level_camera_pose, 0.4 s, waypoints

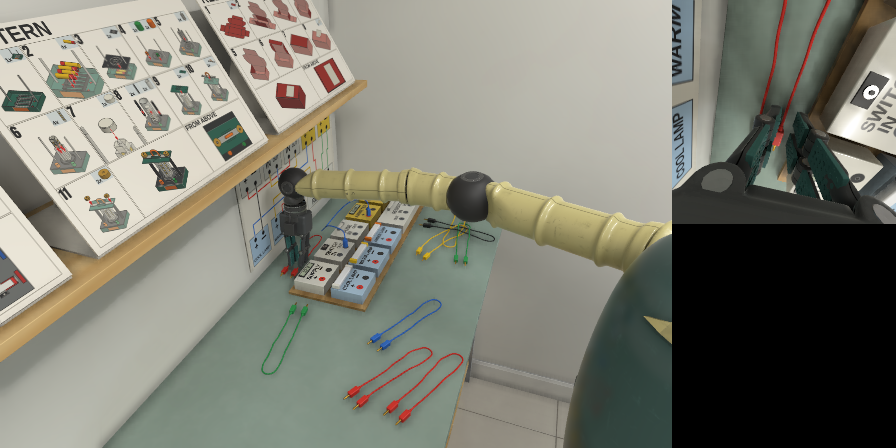R -157 789 1160, -4 99 -11, 94 0 -35, 18. Base. Camera 1647, -3 51 86, 100 6 0
R461697540496599489594500465018 B500500500

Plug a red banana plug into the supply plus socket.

R460702540496599489594500465018
